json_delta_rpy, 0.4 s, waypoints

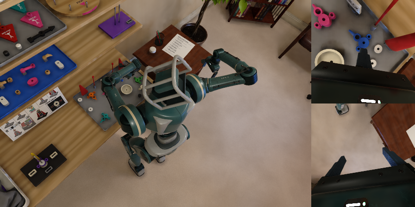R 169 -518 226, 0 0 -100, 98 -17 0, 110. L 518 -11 58, 30 30 -91, 71 -71 0, 0. Base. Camera -331 508 1553, 31 -36 -88, -54 -83 15

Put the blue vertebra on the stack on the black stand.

{"left": {"position": {"x": 15.3, "y": 16.2, "z": -5.0}}, "base": {"forward": 0.1, "left": -0.2, "turn_left": 0.0}}
